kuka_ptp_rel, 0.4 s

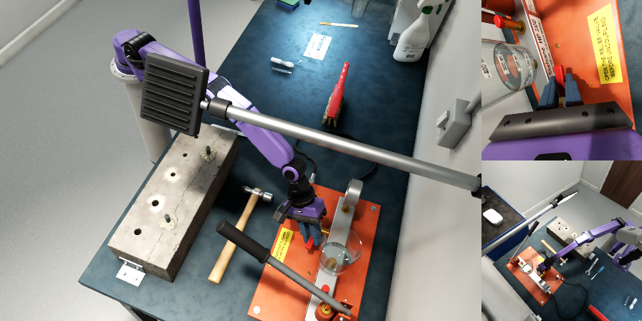R joints -54 -18 82 35 -17 33 -86, 324 716 58, 32 43 -84, -11 -87 -49, 18. Camera 774 696 983, -54 -22 -81, -38 93 0

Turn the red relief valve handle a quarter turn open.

PTP_REL {A1 0.98, A2 -1.04, A3 -3.14, A4 5.98, A5 -0.10, A6 -1.11, A7 13.78}
GRIP(10.0)
